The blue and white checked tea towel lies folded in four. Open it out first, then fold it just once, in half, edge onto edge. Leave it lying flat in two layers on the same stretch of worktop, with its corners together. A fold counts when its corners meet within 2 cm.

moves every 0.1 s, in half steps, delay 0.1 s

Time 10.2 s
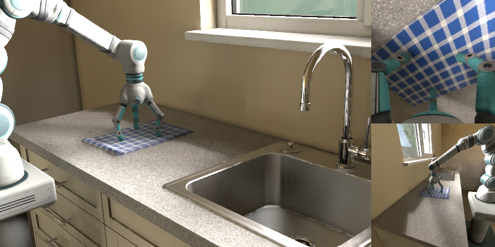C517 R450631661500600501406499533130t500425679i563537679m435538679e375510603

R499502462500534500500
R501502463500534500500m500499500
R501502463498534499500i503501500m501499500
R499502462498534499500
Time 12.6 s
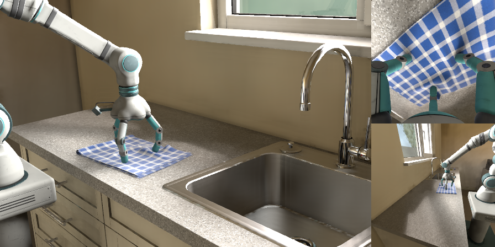C517 R450630612500600501534500594118t500431679i561535679m442534679e362505584

R499488482500516500500
R500472489t500501500
R502458496497504501500t500493500i505503500m493504500
R502442501
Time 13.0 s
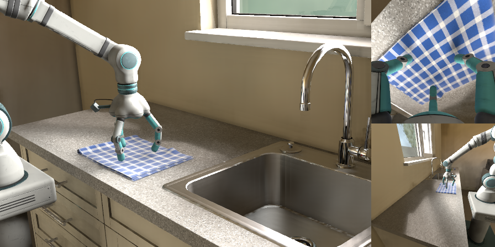C517 R450626609500600501543499590115t500433679i559534679m443533679e360505583

R500434500500500500500
R500454500
hold
hold
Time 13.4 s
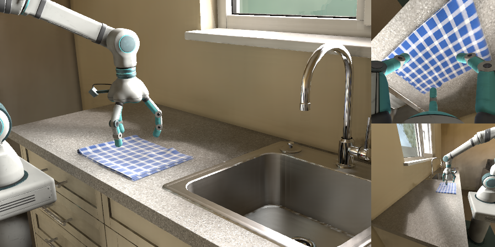C517 R450616609501600500544499590129t500426679i564537679m436537679e355504580

hold
R512500497498488499500t500506500i495497500m505497500
R525498494496476500500t500512500i490494500m510494500
R528498491496472500500t500512500i490494500m510494500
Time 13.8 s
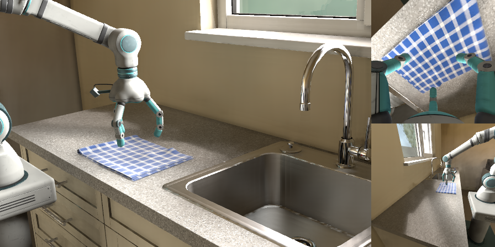C517 R452616608500600499538501593123t500429679i562536679m438536679e356504581

R529498489496474498500t500511500i490494500m510494500
R530498492496474498500t500511500i490494500m510494500
R529498494498472499500t500512500i490494500m510494500
R528498491496472500500t500512500i489494500m511494500
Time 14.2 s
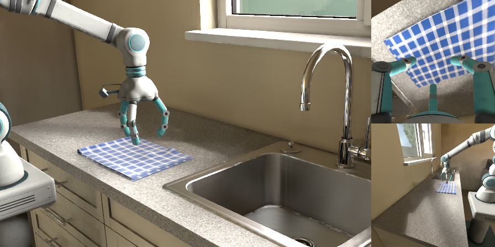C517 R459615606501600497518503598093t500445679i549528679m451528679e361504583

R528498491496474498500t500512500i489494500m511494500
R528498491496474498500t500513500i489494500m511494500
R528498491496474498500t500513500i489494500m511493500
R528498491496474498500t500504500i496497500m504497500
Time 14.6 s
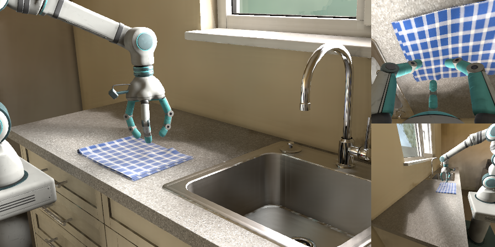C517 R465615604502600494497506600062t500461679i536521679m464521679e366505585

R528498491496474498500t500507497i490494496m510494496
R527498493496472500500t500503500i495497500m505497500
R529498494496472500500t500508498i491495497m509495497
R528498491496474498500t500515494i483490491m517490491
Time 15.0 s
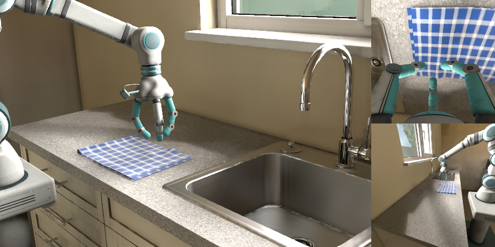C517 R471615602503600492476509597044t500468678i528516678m473516678e370506586

R528498491496474498500t500502499i496498499m504498499
R528498491496474498500t500494503i506504504m494504504
R528498491496474498500
R528498491496474498500
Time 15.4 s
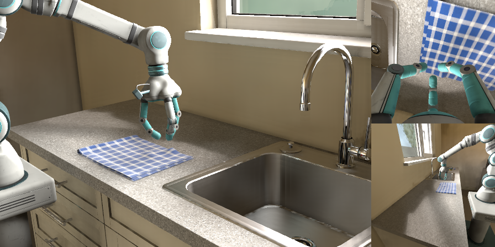C517 R478615600506599490457511590036t500471678i524514677m477514677e375507587

R527500493498474499500i502501501
R526502492498478499500
R523506493496482498500
R520512494498488499500
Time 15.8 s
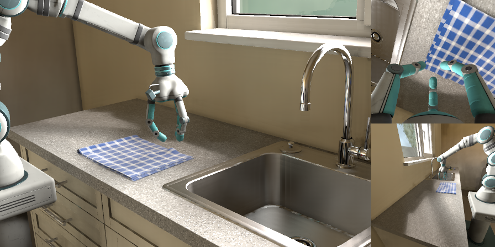C517 R484615598508599490442513580043t500468679i527516679m473516679e378508588

R518518495498492499500
R516522494
R515526496
R513526495
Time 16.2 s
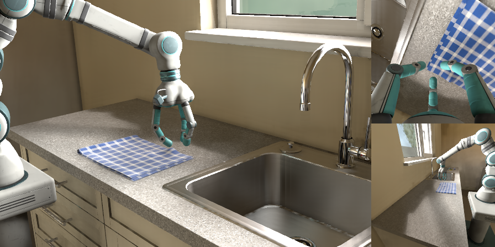C517 R488619597509599489437514577043t500468679i527516679m473516679e382510589

R512524497
R508516497
hold
hold
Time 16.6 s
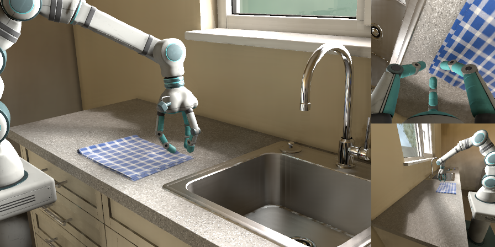C517 R490623596509599489438514577043t500468679i527516679m473516679e386511590

hold
R499518502
R499534502
R500534500
R500522500t500505500i495497500m504497500
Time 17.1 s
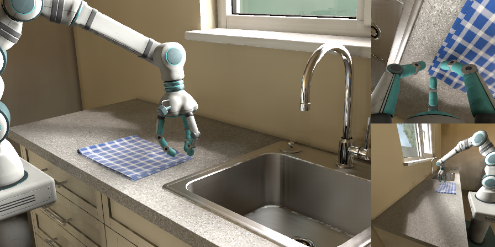C517 R490627597509599489438514577043t500468679i527516679m473516679e387512590

hold
R499504502t500505500i495497500m504497500
R497504501t500505500i495498500m505498500
R497504503t500505500i495498500m505498500
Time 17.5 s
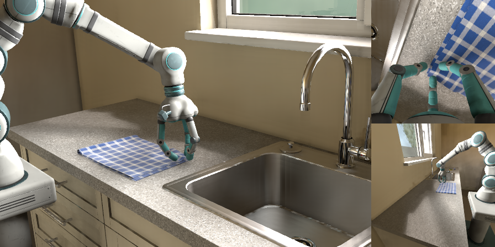C517 R490630597509599489438514577034t500473679i523513679m476513679e388513591

Rt500505500i495498500m505498500
R497504501t500505500i495498500m505498500
R497504501t500505500i495498500m505498500
R497504503t500505500i494498500m506498500
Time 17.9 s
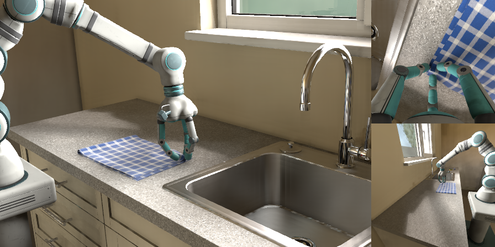C517 R489630597509599489438514577023t500480679i519510679m480510679e388512591

Rt500505500i494498499m506497499
R496506500t500505500i494497499m507497499
R496506500t500506500i494497499m507497499
R495504502t500506499m507498499
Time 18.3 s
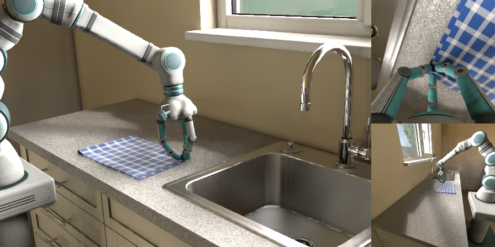C517 R489630598509599489438514577012t500485679i514507679m484507680e388512591

R495506502t500507499i494498500m507498499
Rt500507499i494498500m507498499
R495506502t500503499i498500499m504500499
Rt500513493i485492490m517492490
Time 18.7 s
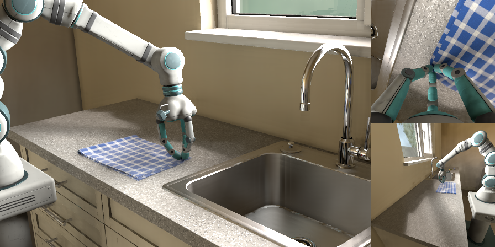C517 R489630598509599489438514577005t500489681i511505681m487506681e387512591

Rt500523486i473485480m529485479
Rt500530480i465481472m537480470
Ri468483473m536480470
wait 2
R495484502506500505500
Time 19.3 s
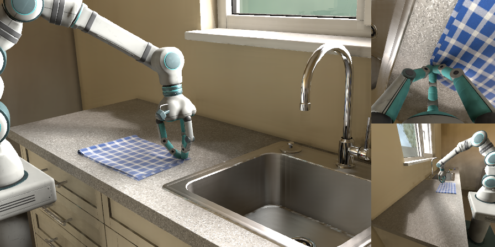C517 R489630598509599489438514577000t500491680i507503678m489505680e387512591

R494462504513498510500
R496448505514498513500
R498448505514500513500
R498468504
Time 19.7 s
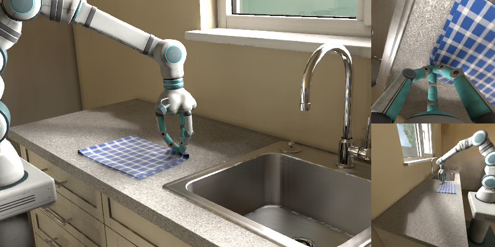C517 R487624599505600495437507577000t500491680i508502678m489505680e387511590

R500488500
hold
hold
R500500500502500501500
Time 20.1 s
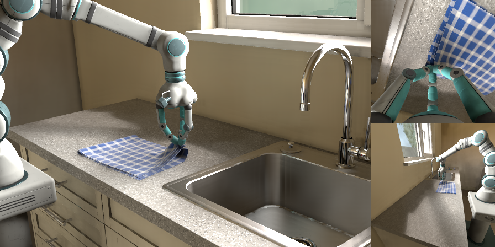C517 R487619600500600500436501577000t500491680i508502678m489505680e387511589

hold
R501510498495500498500
R501530494489500491500
R501542494486500487500
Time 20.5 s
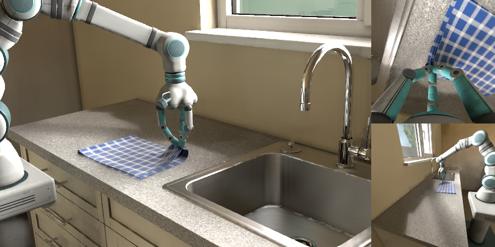C517 R487621600502600498436503577000t500491680i508502678m489505680e387511589

R502538496487500490500
R501532498490500493500
R501526498
R501516498499500497500t500524484i473486478m531483475
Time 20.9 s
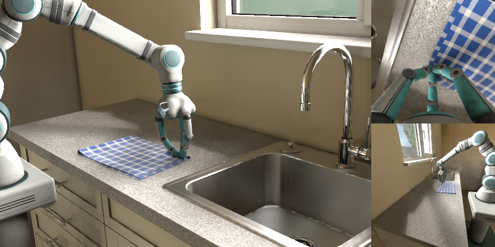C517 R488629598508599489437513577000t500491680i508502678m489505680e387512591

R499510497t500506492i490496490m513494488
R500508496t500492496i512509499m491506497
Rt500481500i520514501m483511499
R501504498t500481502i522516504m481513502
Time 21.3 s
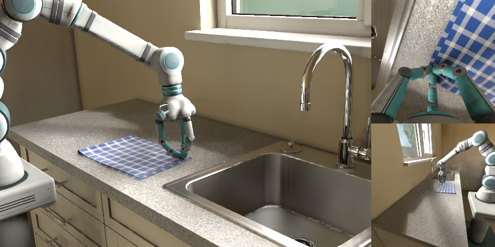C517 R488630598509599489437514577006t500488676i511505675m488506676e387512591

R502500496t500484503i513508503m482511503
Rt500493501i506504502m488508502
R501502498i504502501m491505501
R501502498i504501502m494504502
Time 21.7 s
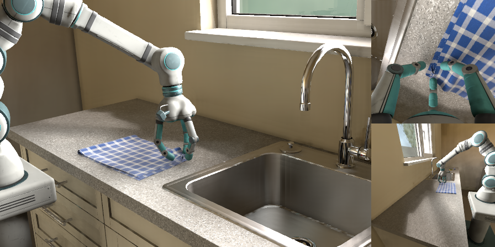C517 R488630597509599489437514577045t500468679i527516678m471517678e387512591

R502502496m496502502
R502502496m499500502
R502502496m500499501
R502502496m501498501
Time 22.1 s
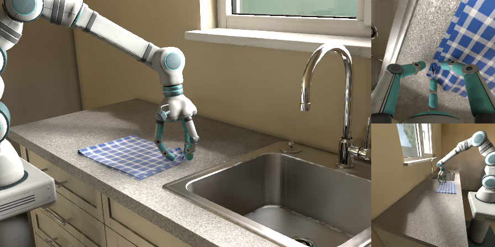C517 R489630597509599490437514577049t500468679i528517679m467520679e387512591

R502502496m502498501
R502502496i502499501
Rm502498500
R502498496i501499500m502498499
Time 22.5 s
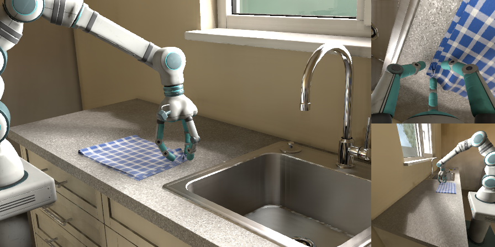C517 R489629596509599490437514577047t500468679i529517680m470518680e388512591

R499492497m502498499
R500478500i500499500
R500462500i499500500
R500464500
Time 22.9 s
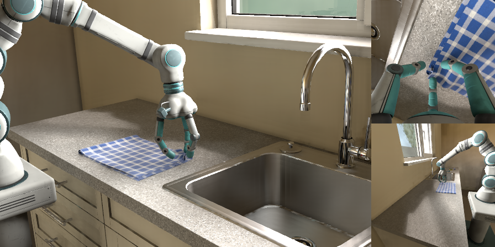C517 R489626596509599489437514577046t500468679i529516680m472516679e387512590

Ri498500500m501500500
hold
R500500500
hold
R500500509502508501500
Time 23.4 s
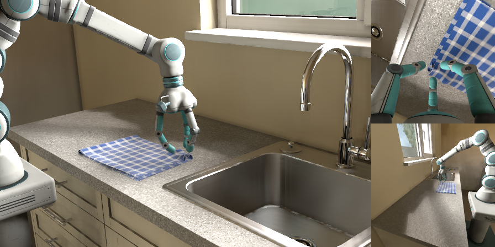C517 R489623596509599489437514577044t500468679i527516679m472516679e385511590

R501500522506520501500
R500500533510528502500
R501502536512532503500
R501502536513532501500
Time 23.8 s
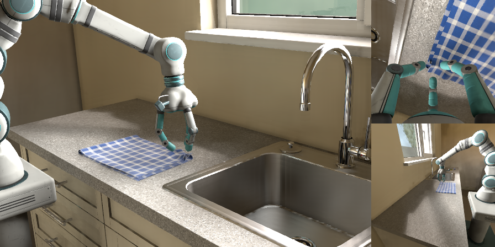C517 R489623599507599492445511583044t500468679i527516679m473516679e387511591

R500502535513530501500
R500500535513530501500
R500502535512532503500
R500500529508524501500
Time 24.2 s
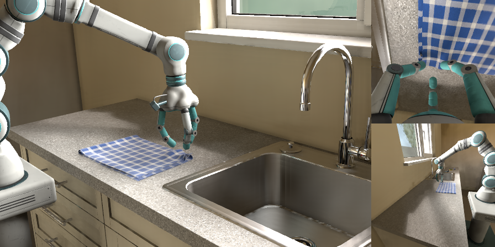C517 R489623609505600500470501595044t500468679i527516679m473516679e388512592

R501500513504510502500
R501498503502502501500
hold
hold
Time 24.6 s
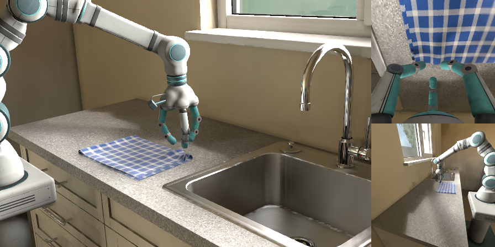C517 R489624613504600503480498598044t500468679i527516679m473516679e389513593

hold
R499518502
R499534506
R498534504
R499520502t500506500i494497500m505497500
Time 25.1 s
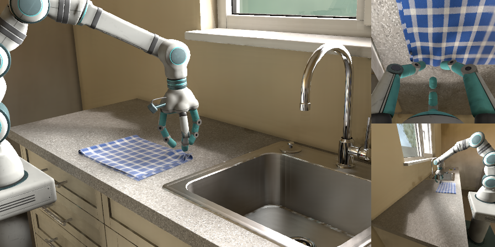C517 R489626613504600503480497598044t500468679i527516679m473516679e390514593

R498510499
R498504499t500506500m505497500
R497502497t500506500i494496499m505497500
Rt500506500i494496499m505497500
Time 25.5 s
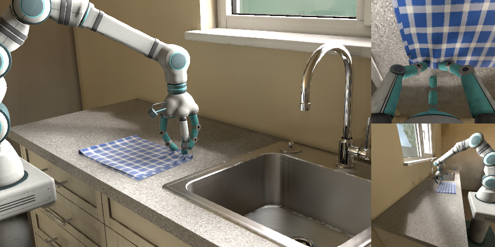C517 R489630613504600503480497598034t500473679i523514680m476514679e391514593

R496502498t500506500m505497500
Rt500506500i495497500m505497500
R496502498t500506500i495497500m505497500
Rt500506499m506497499
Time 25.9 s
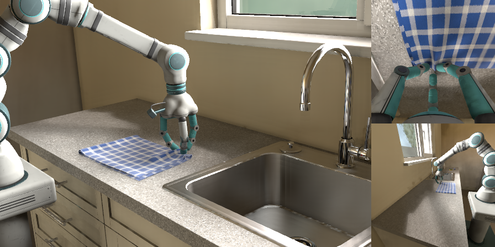C517 R489630613504600503480498598020t500480680i517510679m483510679e391514593

R497502497t500507499i495497499m506497499
Rt500506500i496497500m505497500
R496502498t500506500i496497500m505497500
R496502498t500506499i495496499m505497499
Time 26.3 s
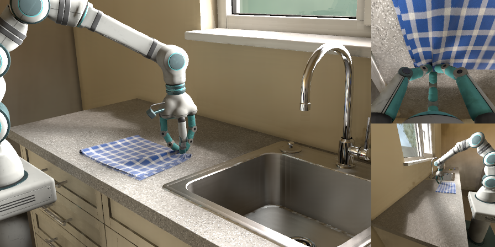C517 R488630612504600503480497598008t500487680i512508679m488507679e390514593

Rt500502499i494495499m507497499
R497504497i498498499m507497499
Rt500509495i491494494m509495494
R497504497t500519489i479487484m520489484
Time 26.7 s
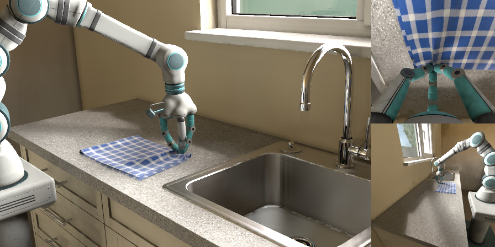C517 R488630612504600504480497598003t500488680i511507681m491504681e390513593

Rt500527483i469481474m529484474
Rt500527482i468480472m530483473
hold
Rt500526483
Rm529483475
hold
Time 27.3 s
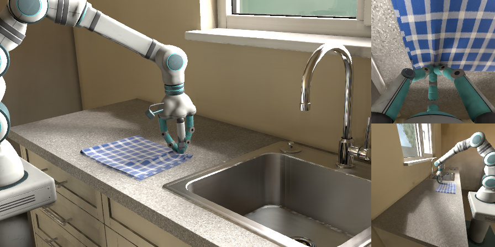C517 R487630612504600503480497598000t500492679i507507678m494503678e390513593

R499498502
R497480503497500501500m530483474
R494460504497500503500
R494448504496500505500i470482474
R494452504495500506500
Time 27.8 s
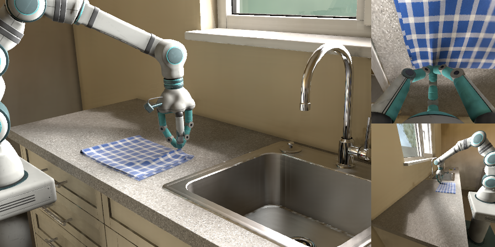C517 R486625612502600502480499598000t500492679i507504678m494503678e388512592

R497470503
hold
hold
hold
R500498489498488499500t500522485i474485478m526485478
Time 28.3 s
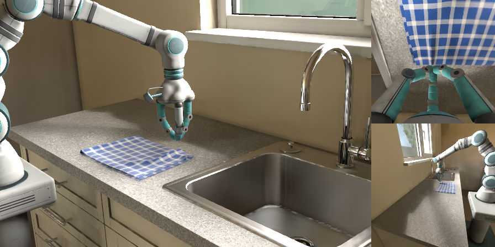C517 R485619612500600500480500598000t500492679i507504678m494503678e387512592

R501496478495474498500t500504494i492495490m508496490
R501496474493470497500t500485500i513507499m487509499
R501498474493470497500t500482500i521511501m479514501
R501498474494470495500t500483501
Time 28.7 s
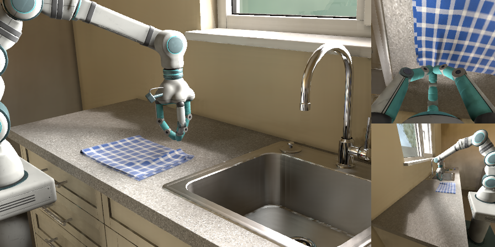C517 R486619609502600497466504594001t500489677i509505675m492504675e386511592

R501496474494470495500t500488501m488507503
R501496474493470497500
R499498473493470497500i501501501
R499500473493472497500
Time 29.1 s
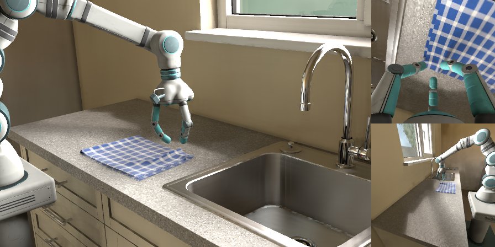C517 R486618603506600493445509583043t500469679i528515678m473517679e383510590

R500504471495476498500i499500500m500499500
R502518466496484498500t500501500
R501528463
R500522476i499500500
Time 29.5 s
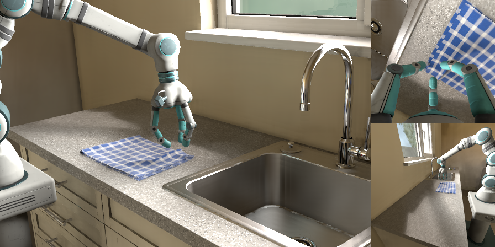C517 R486620596509599490431513571044t500468679i528515679m473516679e381509588

hold
hold
hold
R501516503
R501530503
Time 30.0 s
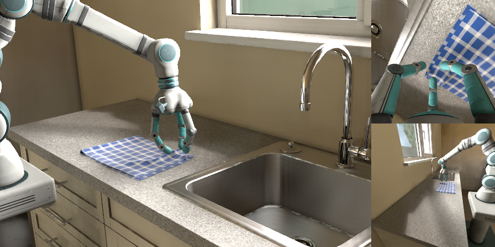C517 R486623593510599490431514571042t500469679i527515679m473516679e382510588

R499530502
R499520502
R499516502
R500512500t500505500i496498500m504497500
